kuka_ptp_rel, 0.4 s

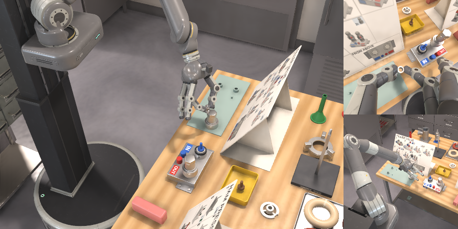R joints -57 56 -50 117 54 10 97, 637 18 144, 44 -37 -82, -60 -80 3, 12, tips 0 -19 175, 30 100 174, 0 16 177, -30 95 176. Torso joints 921. Camera 958 -1055 1206, -28 65 -70, 93 36 -4

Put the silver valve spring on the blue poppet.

PTP_REL {A1 8.62, A2 -0.63, A3 -2.01, A4 -1.82, A5 -1.36, A6 1.94, A7 -2.99}
GRIP(0.0)
